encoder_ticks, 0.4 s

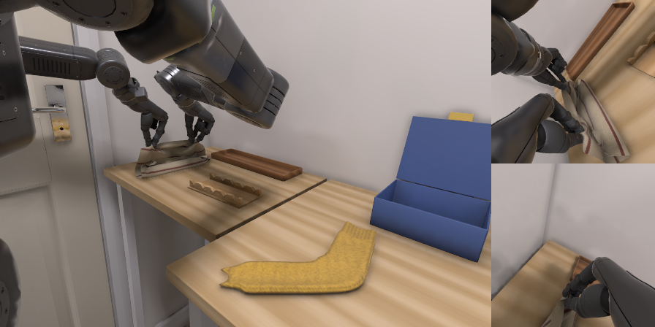R joints 60 39 -58 80 28 -81 94, 630 -320 82, 22 15 -96, 57 -82 0, 0, tips 14 39 125, 25 49 125, 6 51 126, -10 43 56, -22 41 51. L joints 83 -11 -94 57 58 -52 19, 549 -199 91, 22 15 -96, -57 82 0, 0, tips 15 -39 126, 24 -50 125, 8 -50 127, -10 -43 57, -22 -42 52. Torso joints 328. Base. Camera -242 -285 273, 93 -22 -30, -22 -97 3
2733,2492,1393,2955,2361,1125,3114,0,14,39,125,25,49,125,6,51,126,-10,43,56,-22,41,51,2990,1922,978,2699,2707,1458,2265,0,15,-39,126,24,-50,125,8,-50,127,-10,-43,57,-22,-42,52,328,0,0,2048

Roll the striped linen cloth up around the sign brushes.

2661,2578,1419,3058,2362,1170,3166,1,15,50,122,22,44,123,6,47,124,-10,43,57,-22,41,52,2960,1884,968,2748,2587,1399,2358,0,16,-51,122,22,-46,125,5,-42,123,-10,-43,58,-21,-41,53,328,0,0,2048
